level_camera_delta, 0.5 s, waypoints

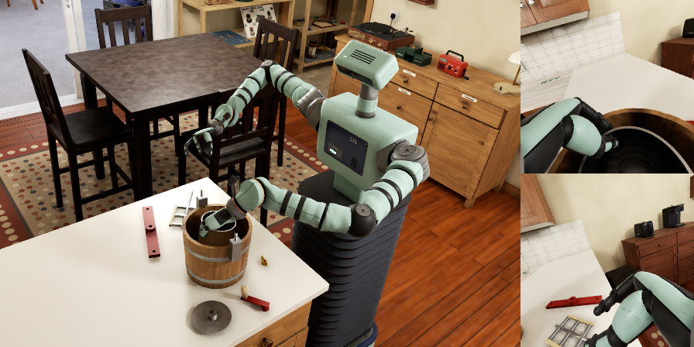R -156 922 1511, 5 50 -86, -100 0 -5, 47, tips 8 1 104, 18 36 103, 4 84 106. L -93 912 1059, -36 87 33, 68 0 73, 0, tips 11 -35 104, 17 -42 105, 3 -45 104. Base. Camera 1087, 4 55 83, 100 -7 0

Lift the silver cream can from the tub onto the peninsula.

R500500499500500500499t500500500i501502501m499500500 L501416500501500501500t508467480i499522487m502510494 B500500500
